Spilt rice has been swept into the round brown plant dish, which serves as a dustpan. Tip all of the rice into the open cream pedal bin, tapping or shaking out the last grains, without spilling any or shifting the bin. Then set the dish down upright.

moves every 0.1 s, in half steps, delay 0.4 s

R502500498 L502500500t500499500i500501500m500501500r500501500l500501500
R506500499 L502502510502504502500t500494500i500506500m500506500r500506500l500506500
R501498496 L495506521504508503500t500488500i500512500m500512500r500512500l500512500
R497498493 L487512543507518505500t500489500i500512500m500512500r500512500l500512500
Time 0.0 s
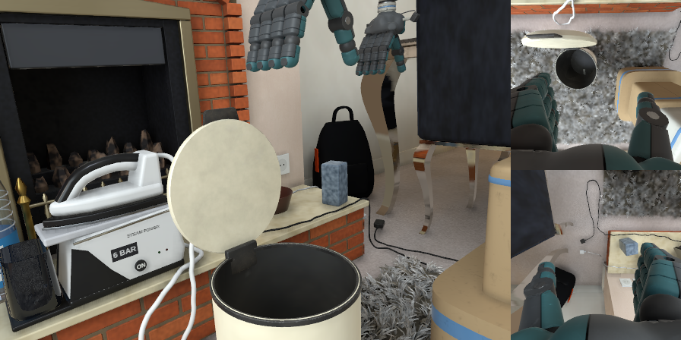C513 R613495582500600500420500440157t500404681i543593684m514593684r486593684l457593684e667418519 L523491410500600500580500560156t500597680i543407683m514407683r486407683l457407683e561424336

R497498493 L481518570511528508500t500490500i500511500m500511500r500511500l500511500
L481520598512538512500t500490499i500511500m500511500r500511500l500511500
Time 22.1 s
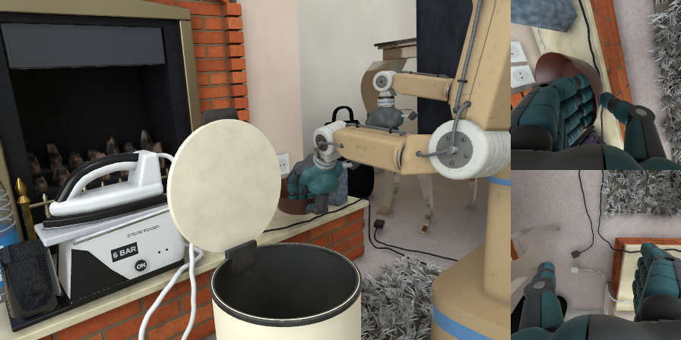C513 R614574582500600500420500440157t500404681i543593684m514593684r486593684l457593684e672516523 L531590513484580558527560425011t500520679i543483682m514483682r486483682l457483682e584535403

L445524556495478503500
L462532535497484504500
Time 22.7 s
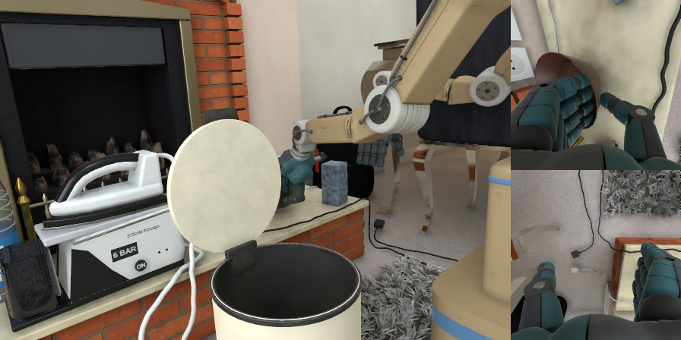C513 R614574582500600500420500440157t500404681i543593684m514593684r486593684l457593684e672516523 L515595545474585546545553428011t500520679i543483682m514483682r486483682l457483682e569519443

L501504496
hold
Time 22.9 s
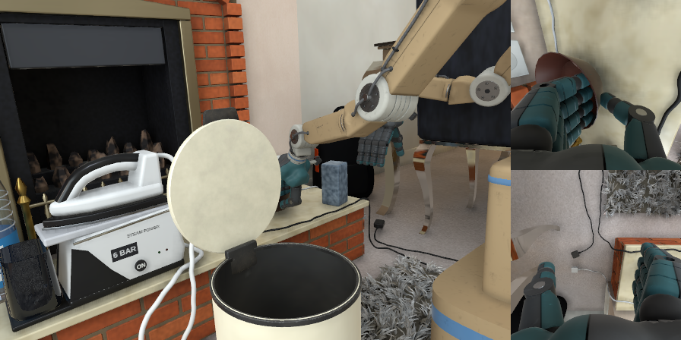C513 R614574582500600500420500440157t500404681i543593684m514593684r486593684l457593684e672516522 L513599547472585544548552429011t500520679i543483682m514483682r486483682l457483682e567514449

hold
Lt500481493i500512495
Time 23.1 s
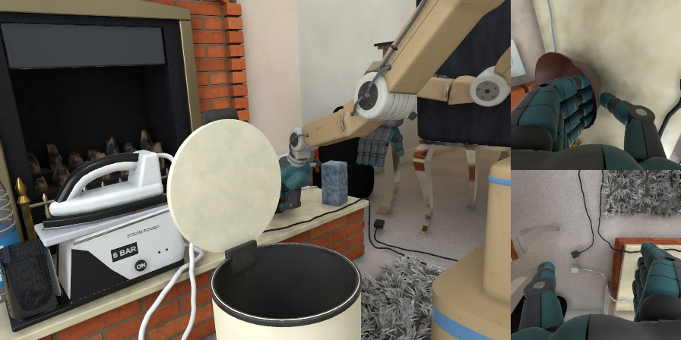C513 R614574582500600500420500440157t500404681i543593684m514593684r486593684l457593684e672516522 L512601547471585544547553429011t500520679i543483682m514483682r486483682l457483682e567514449

Lt500491497i500506498m500504499r500504499l500506498
Lt500501500i500499500m500499500r500499500l500499500
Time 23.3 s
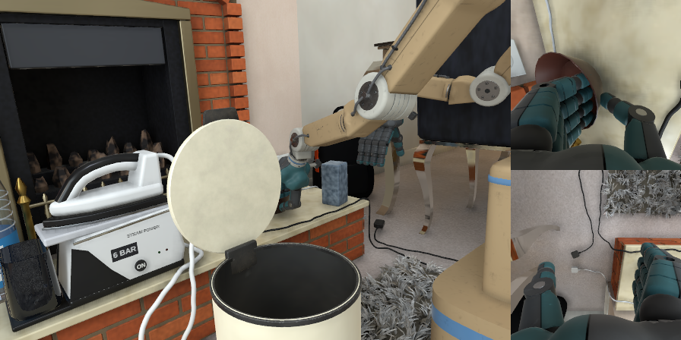C513 R614574582500600500420500440157t500404681i543593684m514593684r486593684l457593684e672516523 L512601547471585544547553429011t500520679i543483682m514483682r486483682l457483682e567514449

hold
Lt500502500i500499500m500499500r500499500l500498500
Lt500502500i500498500m500498500r500498500l500498500
Lt500503500i500497500m500497500r500497500l500497500
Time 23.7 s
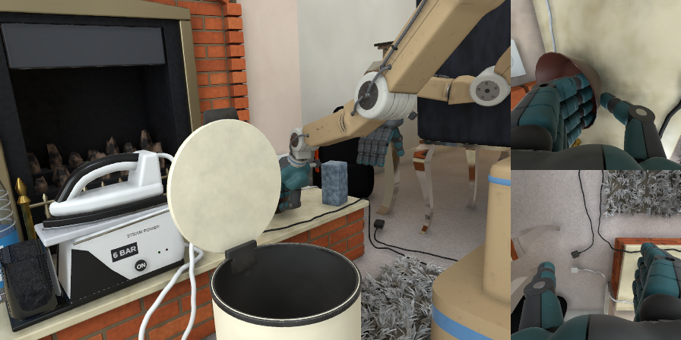C513 R614574582500600500420500440157t500404681i543593684m514593684r486593684l457593684e672516523 L512601547471585544547553429012t500520679i543483682m514483682r486483682l457483682e567514449

Lt500511500i500489500m500491500r500491500l500489500
Lt500513501i500485500m500488500r500488500l500485500
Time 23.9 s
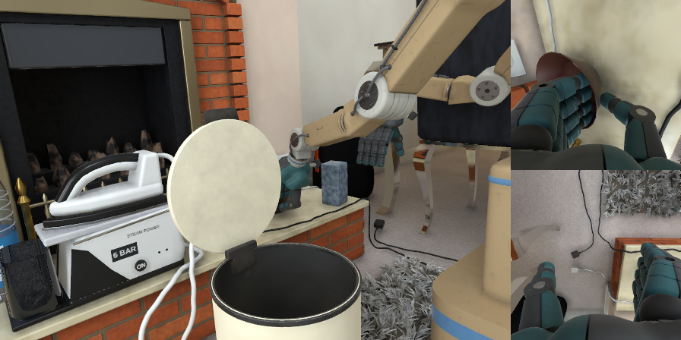C513 R614574582500600500420500440157t500404681i543593684m514593684r486593684l457593684e672516523 L512601547471585544547553429014t500522679i543481683m514481683r486481683l457481683e567514449

Li500489501l500489501
Li500495501l500495501
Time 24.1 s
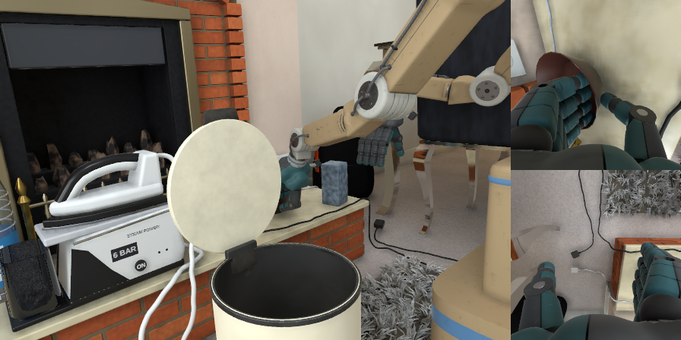C513 R614574582500600500420500440157t500404681i543593684m514593684r486593684l457593684e672516523 L512601547471585544547553429016t500523679i543480683m514480683r486480683l457480683e567514449

Lm500499500r500499500
hold
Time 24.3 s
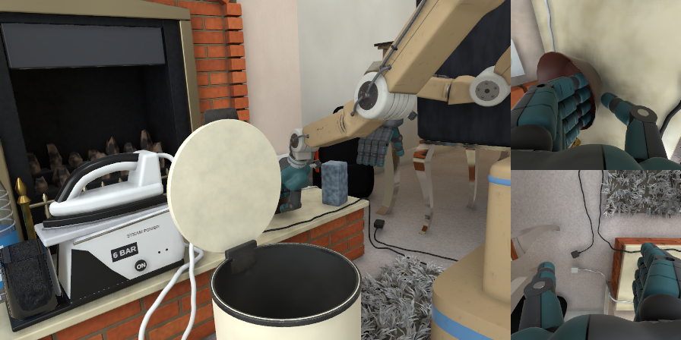C513 R614574582500600500420500440157t500404681i543593684m514593684r486593684l457593684e672516523 L512601547471585544547553429022t500525679i543477683m514477683r486477683l457477683e567514449

L505492493
L510480487
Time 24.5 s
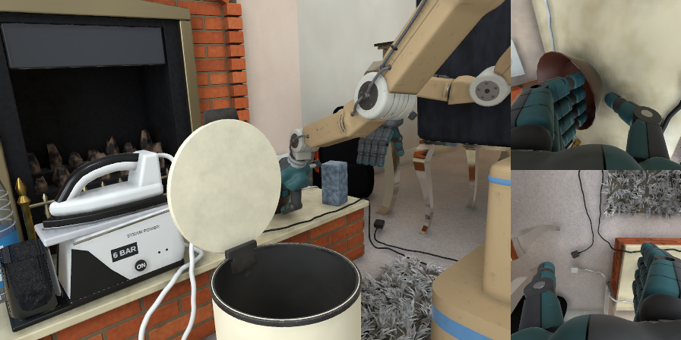C513 R614574582500600500420500440157t500404681i543593684m514593684r486593684l457593684e672516523 L512601547471585544547553429038t500532680i543468683m514468683r486468683l457468683e567514449

L515462480
L520438473
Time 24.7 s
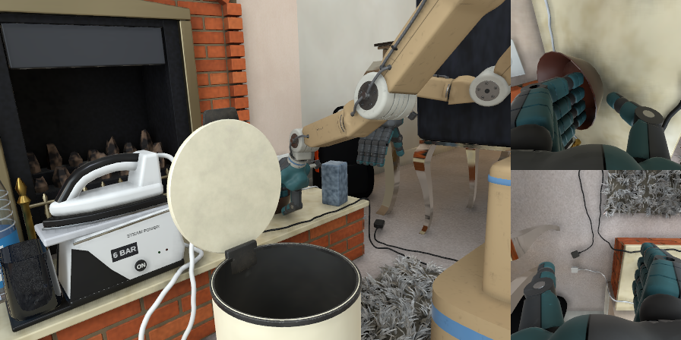C513 R614574582500600500420500440157t500404681i543593684m514593684r486593684l457593684e672516523 L512601547471585544547553429042t500535680i543467683m514467683r486467683l457467683e567514449

L521420469
L521406471
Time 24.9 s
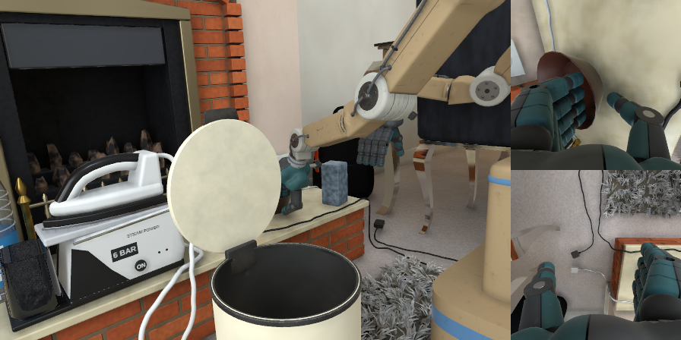C513 R614574582500600500420500440157t500404681i543593684m514593684r486593684l457593684e672516523 L512601546471585544547553429042t500535680i543467683m514467683r486467683l457467683e568514448

L515414478
L510434485
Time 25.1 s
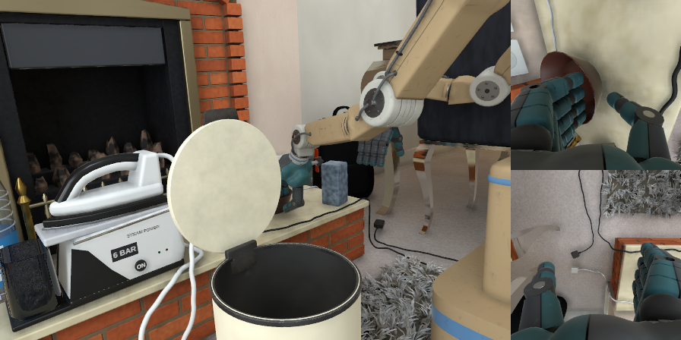C513 R614574582500600500420500440157t500404681i543593684m514593684r486593684l457593684e672516523 L514597544471585544547553429043t500536680i543467683m514467683r486467683l457467683e570518443

L503462490498498500500
L501484494
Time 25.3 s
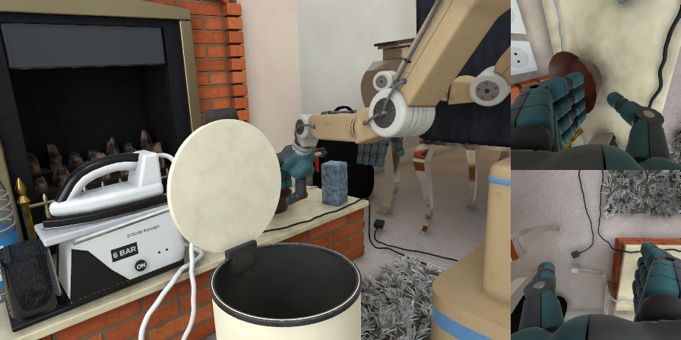C513 R614574582500600499420500440157t500404681i543593684m514593684r486593684l457593684e672516523 L516588541471585545547553430043t500536680i543467683m514467683r486467683l457467683e573523437

hold
hold
